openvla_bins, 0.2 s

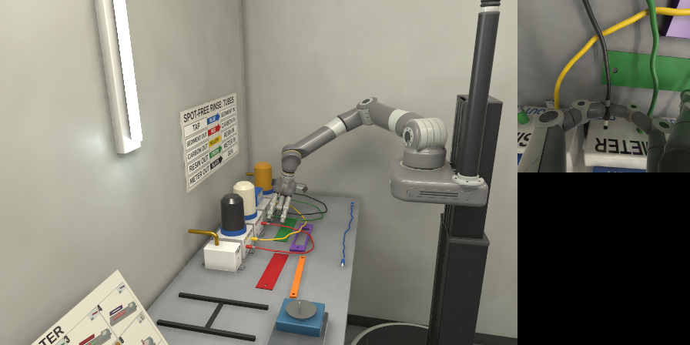R 100 182 1866, -16 92 36, -24 32 -92, 5, tips 0 -10 156, 30 124 157, 0 18 159, -30 126 155. Base. Camera 1570, -3 -95 -30

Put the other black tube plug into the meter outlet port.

125 129 130 128 128 128 0 128 128 128 128 128 128 128 128 128 128 128 128 128 128 128
